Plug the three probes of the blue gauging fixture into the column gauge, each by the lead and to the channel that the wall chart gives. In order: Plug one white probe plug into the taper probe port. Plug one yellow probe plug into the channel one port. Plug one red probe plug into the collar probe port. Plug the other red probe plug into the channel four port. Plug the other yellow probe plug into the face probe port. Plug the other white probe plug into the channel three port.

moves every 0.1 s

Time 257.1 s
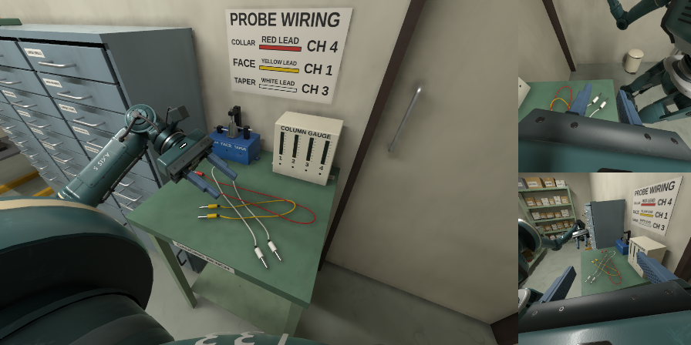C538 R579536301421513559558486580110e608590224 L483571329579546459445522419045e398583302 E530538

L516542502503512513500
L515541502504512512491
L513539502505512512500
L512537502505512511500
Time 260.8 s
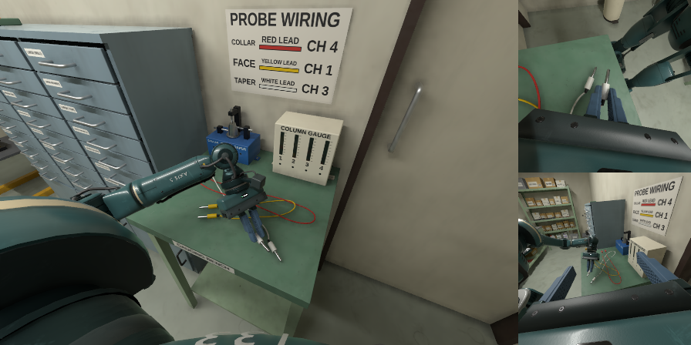C538 R579536301420513559558486580110e608590224 L498611326538579453420503440013e412581317 E530538

L500494504500495499500
L500498502
L500500501500499500500
hold
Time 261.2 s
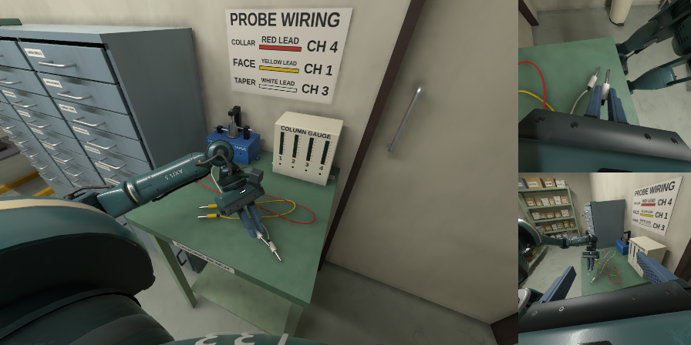C538 R579536301420513559558486580110e608590224 L498609327541579454423503436013e411580317 E530538

hold
L500497504500497500500
L500495510500494500500
L499493520500488500500
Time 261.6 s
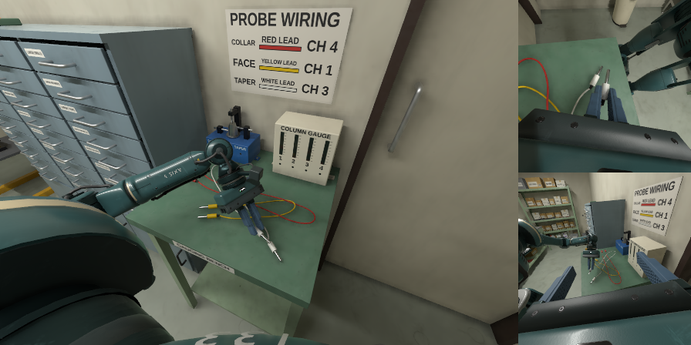C538 R579536301420513559558486580110e608590224 L498608329543579456426503433013e410580317 E530538

L498492527500484500500
L497493530500481500500
L496494529500480500500
L496496528500481500500
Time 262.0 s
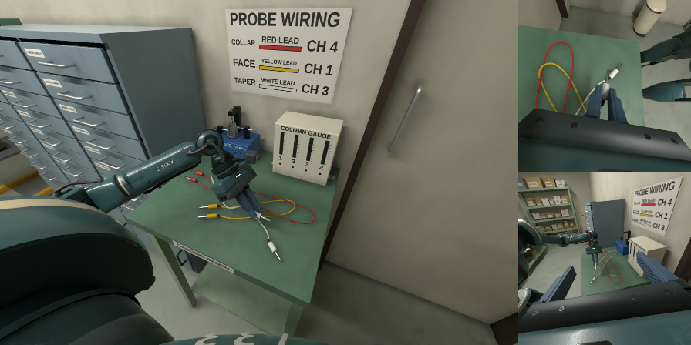C538 R579536301420513559558486580110e608590224 L497605341553579469447502415013e407577317 E530538

L495497529500481500500
L495497529501481500500
L494497529501481500500
L494498528500481500500
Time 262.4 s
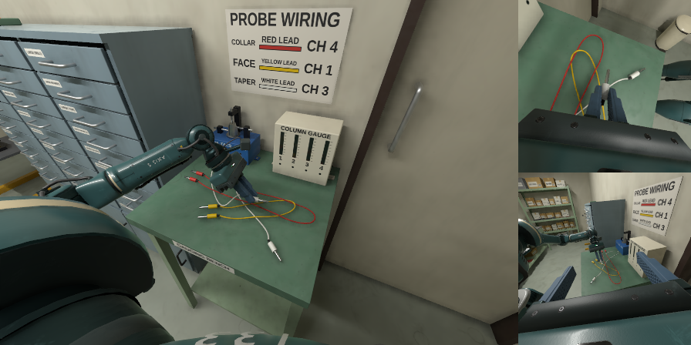C538 R579536301420513559558486580110e608590224 L494604354560579486473503404013e404574316 E530538

L493499528500481500500e496499497
L492499529500480500500e497500497
L492499528500480500500
L491500528500481500500
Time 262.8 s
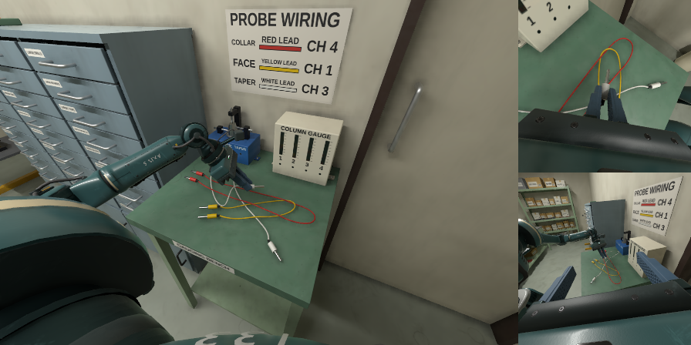C538 R579537301420513559558486580110e608590224 L491604366562579504503502400013e403574315 E530538

L490501527501481500500
L489502527501481500500
L489502526500481500500
L488502526500480500500
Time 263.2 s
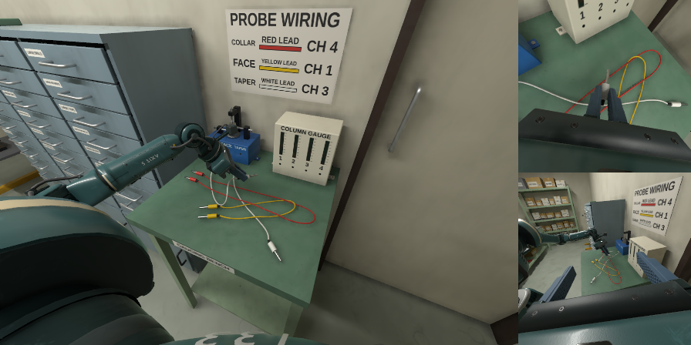C538 R579537301420513559558486580110e608590224 L486604378558579521531502405013e402573314 E530538

L488502525500480500500
L487504524500481501500
L488504523500481500500
L488505524500481500500
